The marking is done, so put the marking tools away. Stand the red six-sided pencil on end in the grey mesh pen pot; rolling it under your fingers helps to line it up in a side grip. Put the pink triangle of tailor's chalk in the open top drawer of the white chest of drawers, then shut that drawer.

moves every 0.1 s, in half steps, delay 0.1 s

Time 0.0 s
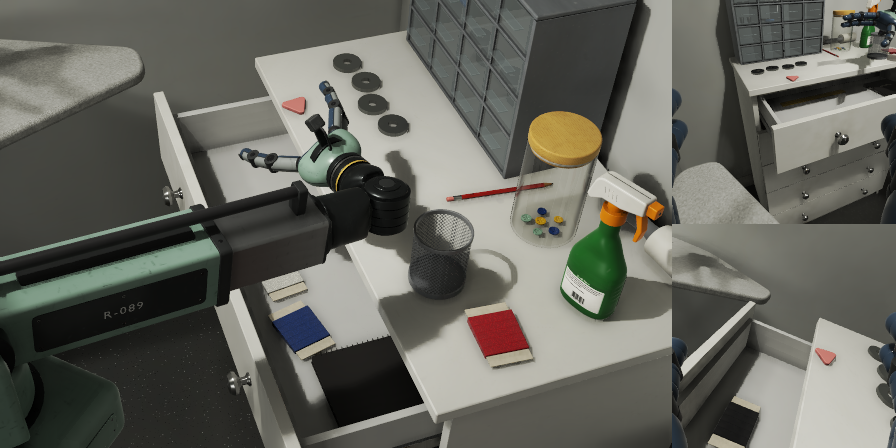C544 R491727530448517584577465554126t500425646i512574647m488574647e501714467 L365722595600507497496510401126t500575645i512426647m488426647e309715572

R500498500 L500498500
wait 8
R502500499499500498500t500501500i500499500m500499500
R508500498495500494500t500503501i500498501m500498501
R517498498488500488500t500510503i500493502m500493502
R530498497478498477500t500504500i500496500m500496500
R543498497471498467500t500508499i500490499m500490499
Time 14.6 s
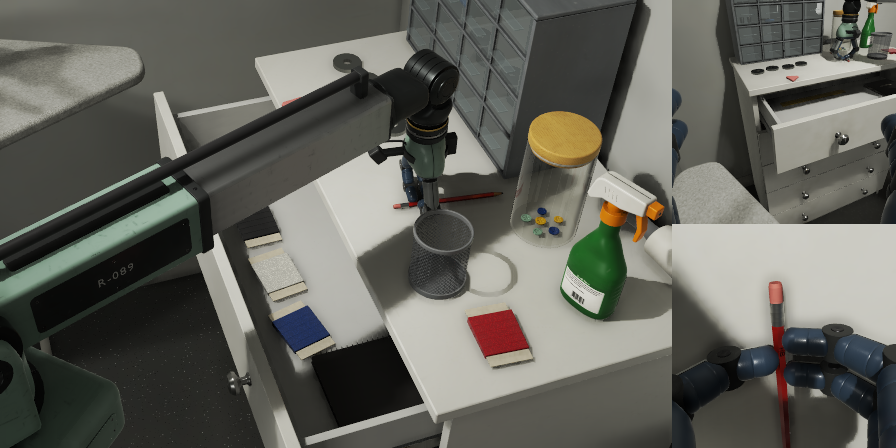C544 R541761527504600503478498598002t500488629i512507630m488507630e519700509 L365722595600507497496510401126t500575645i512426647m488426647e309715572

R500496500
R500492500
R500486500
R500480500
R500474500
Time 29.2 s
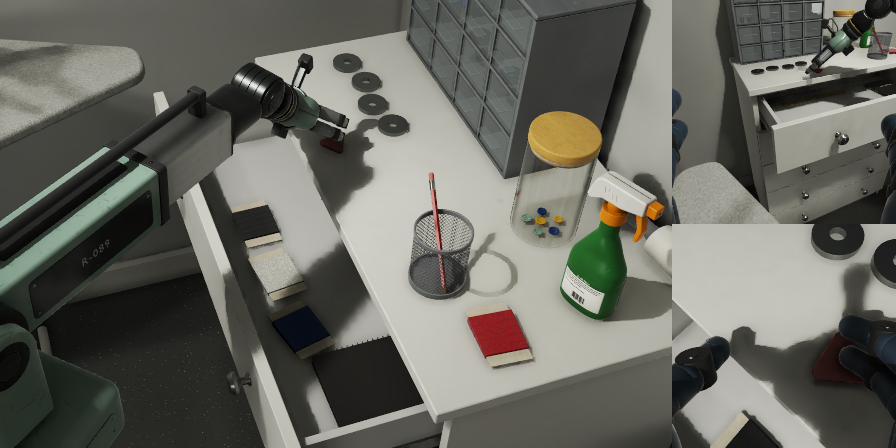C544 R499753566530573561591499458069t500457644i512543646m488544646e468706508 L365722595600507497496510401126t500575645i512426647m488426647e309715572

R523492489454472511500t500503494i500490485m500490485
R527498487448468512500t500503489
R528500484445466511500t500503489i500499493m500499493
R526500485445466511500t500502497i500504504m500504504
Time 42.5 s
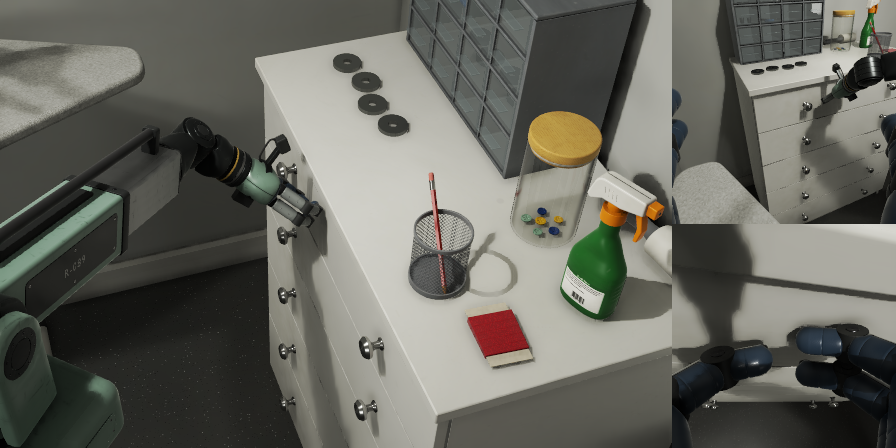C544 R500784546576564510534474410013t500484630i512514629m488514630e445737518 L365722594600507497496510401126t500575645i512426647m488426647e309715572

R510498506
Ri500500503
hold
Rt500499500i500501504m500501501
R499496503i500502504
R488496499t500494500i500508504m500506500
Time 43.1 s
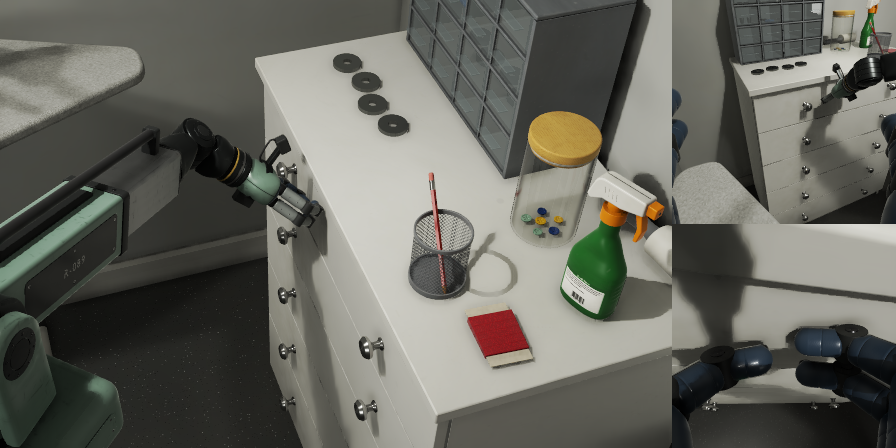C544 R500784546576564510534474410013t500484630i512514629m488514630e445737518 L365722595600507497496510401126t500575645i512426647m488426647e309715572

R471492492t500484500i500521503m500516500
R452488483t500496500i500511502m500505500
R430478476t500488502i500514500m500513501
R419470471t500498500i500500498m500502500
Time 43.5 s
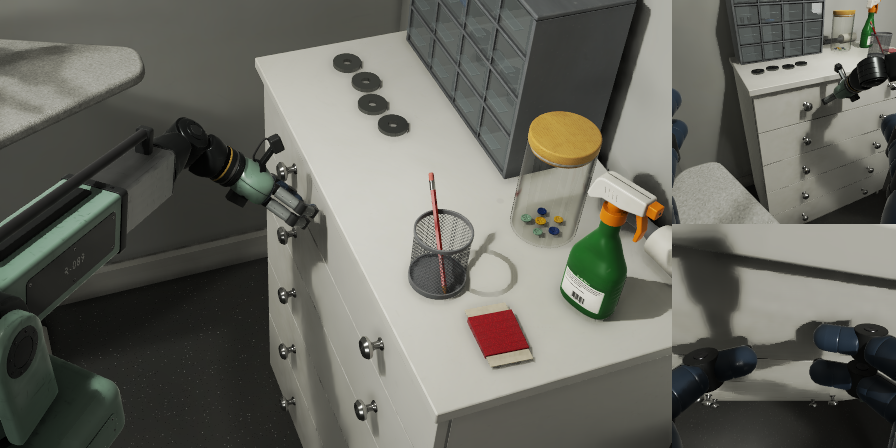C544 R496783546576564511535474410035t500474630i512528633m488525631e442736516 L366722595600507497496510401126t500575645i512426647m488426647e309715572

R417466471t500490503i500510507m500514509
R424466472t500492504i500507506m500510507
R440472478t500483513i500517513m500519513
R456478483t500478512i500526509m500527509
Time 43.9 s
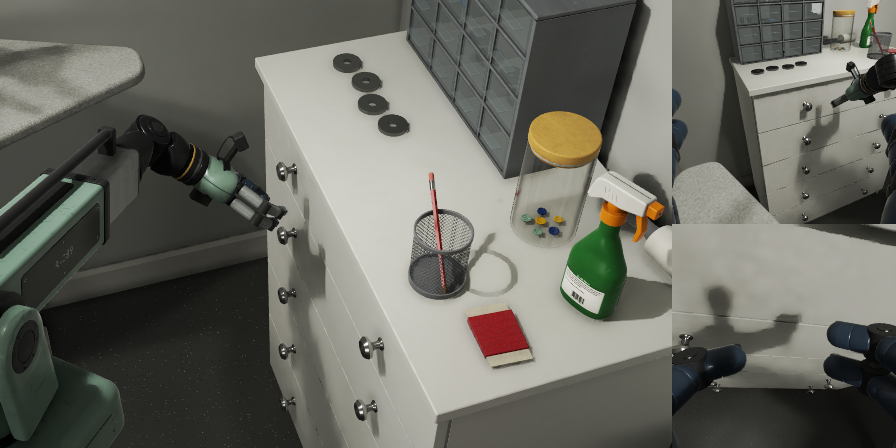C544 R482778541576564511535474410052t500466633i512536638m488535638e430731511 L365722595600507497496510401126t500575645i512426647m488426647e309715572

R475488490t500469509i500534506m500534506
Rt500475504i500525502m500525502
R497498499t500483501
Rt500491500i500504500m500504500
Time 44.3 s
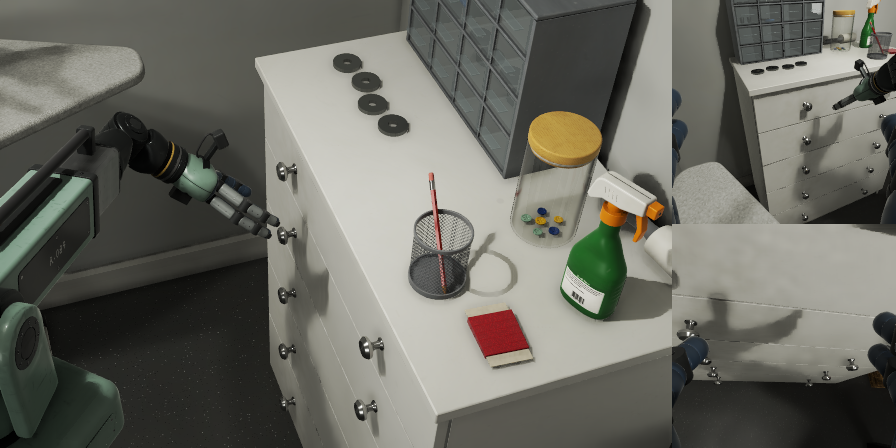C544 R476775538576564511535474410123t500432646i512572647m488572647e426729508 L365722595600507497496510401126t500575645i512426647m488426647e309715572

Rt500495499
hold
hold
Rt500499500
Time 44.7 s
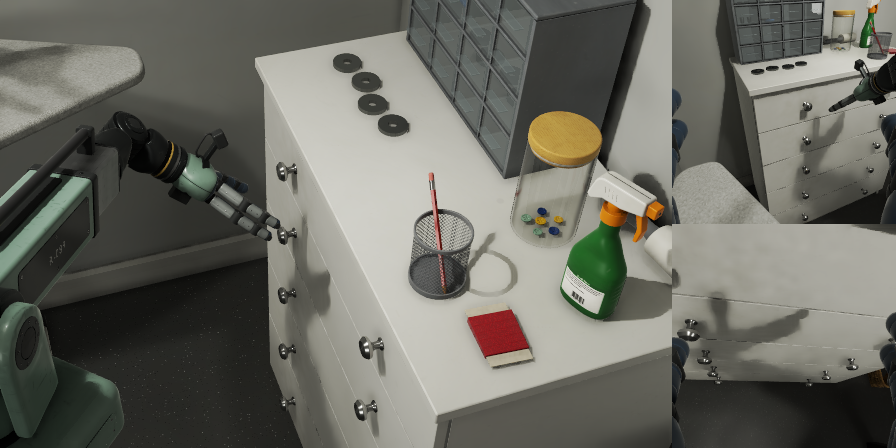C544 R476775538576564511535474410126t500426646i512574647m488574647e425729508 L365722595600507497496510401126t500575645i512426647m488426647e309715572

hold
hold
hold
hold
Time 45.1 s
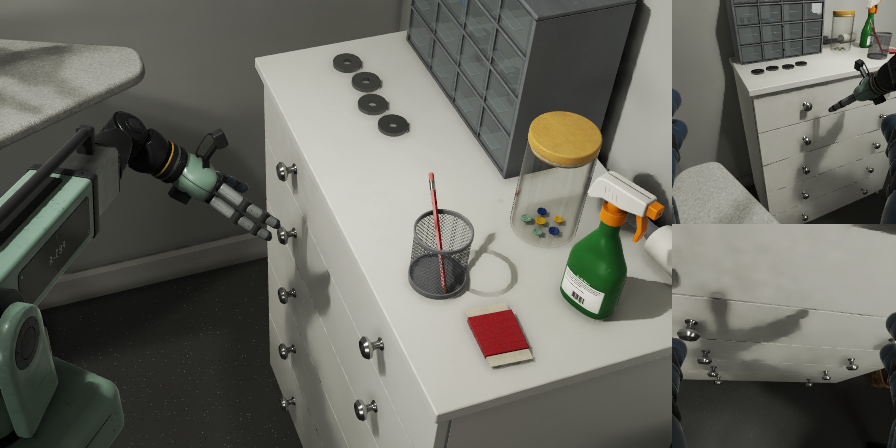C544 R476775538576564511535474410126t500425646i512574647m488574647e425729508 L365722595600507497496510401126t500575645i512426647m488426647e309715572

hold
hold
hold
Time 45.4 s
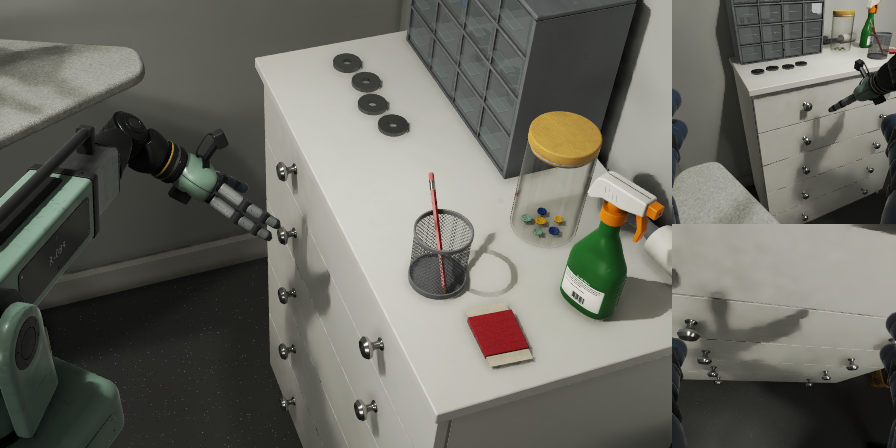C544 R476775538576564511535474410126t500425646i512574647m488574647e426729508 L365722595600507497496510401126t500575645i512426647m488426647e309715572

hold
hold
hold
hold
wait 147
done
